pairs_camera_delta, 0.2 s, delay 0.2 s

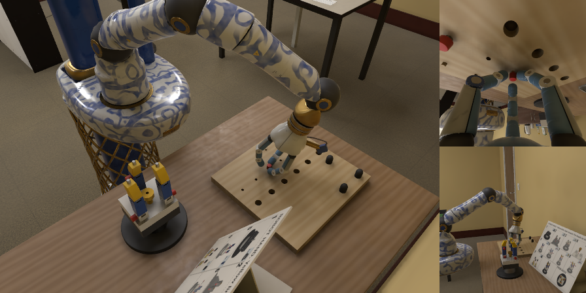R 131 48 882, -36 63 69, -57 44 -69, 19, tips 0 -18 147, 15 8 147, -16 9 147. Base. Camera 704, -2 -71 -71

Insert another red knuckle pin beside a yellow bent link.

position x=+0 y=+0 z=+0 grip=-19 thumb thumb_x=+0 thumb_y=+7 thumb_z=+0 index index_x=-6 index_y=-4 index_z=+0 middle middle_x=+7 middle_y=-4 middle_z=+0 | base forward=+0 left=+0 turn_left=+0.0
